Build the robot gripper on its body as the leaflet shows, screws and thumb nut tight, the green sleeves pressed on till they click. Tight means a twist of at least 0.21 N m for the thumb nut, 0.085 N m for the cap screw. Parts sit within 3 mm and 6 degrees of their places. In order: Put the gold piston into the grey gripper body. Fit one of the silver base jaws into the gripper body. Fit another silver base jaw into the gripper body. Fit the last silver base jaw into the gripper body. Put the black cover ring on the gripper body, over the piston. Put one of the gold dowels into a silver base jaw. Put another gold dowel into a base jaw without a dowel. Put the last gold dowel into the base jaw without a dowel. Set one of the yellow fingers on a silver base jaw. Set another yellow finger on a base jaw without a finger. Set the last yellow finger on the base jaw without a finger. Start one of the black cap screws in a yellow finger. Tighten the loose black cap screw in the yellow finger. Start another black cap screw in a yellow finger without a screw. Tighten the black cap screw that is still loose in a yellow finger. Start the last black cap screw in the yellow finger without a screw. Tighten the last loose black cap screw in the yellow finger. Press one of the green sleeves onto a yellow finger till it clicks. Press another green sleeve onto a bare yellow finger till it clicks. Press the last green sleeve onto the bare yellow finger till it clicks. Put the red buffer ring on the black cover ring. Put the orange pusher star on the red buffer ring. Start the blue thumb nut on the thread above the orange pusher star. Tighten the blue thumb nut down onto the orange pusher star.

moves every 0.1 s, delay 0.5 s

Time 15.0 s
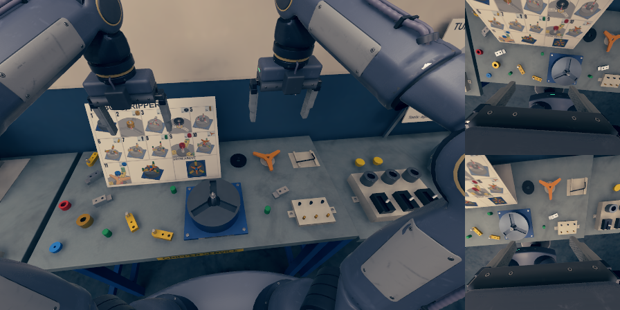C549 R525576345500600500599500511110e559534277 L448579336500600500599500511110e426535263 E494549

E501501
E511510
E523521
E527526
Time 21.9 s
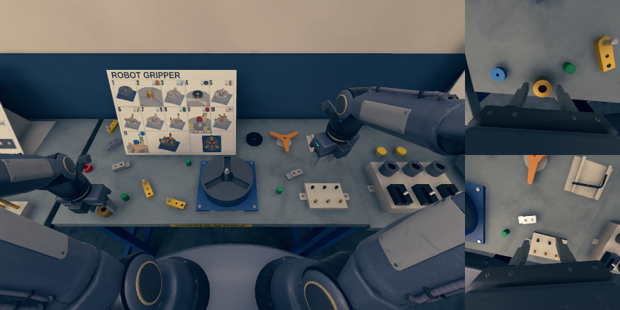C555 R567634338500600500594500534054e572534272 L399657308500600500600500501056e418535265 E500554

hold
hold
hold
L505485500
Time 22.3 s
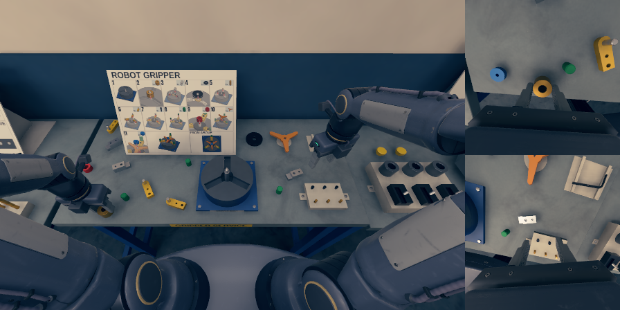C555 R567634338500600500594500534054e572534272 L399657308500600500600500501039e418536265 E500554

L512471502
L527468506
L542474510
L551480512
L552484512
L554485512
L553486512
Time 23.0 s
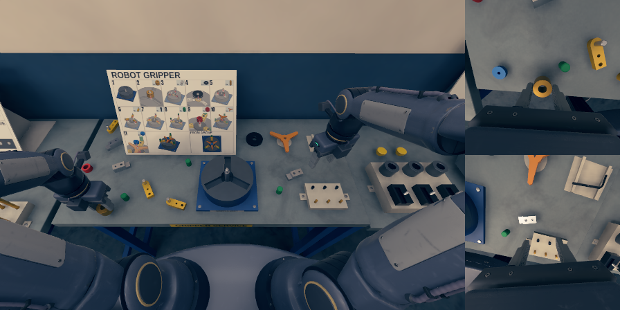C555 R567634338500600500594500534054e572534271 L401651308500600500600500501039e419534259 E500554

L554485513
L553485513
L554485513
R500499499 L553486512
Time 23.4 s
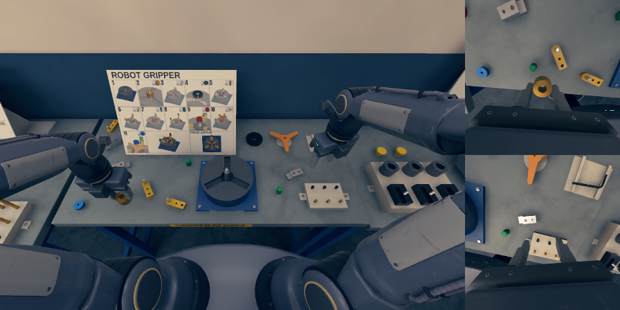C555 R567634338500600500594500534054e572534272 L420642314499600500600501501039e420534253 E500554

L553485512
L552485512
L553485513
L553486513
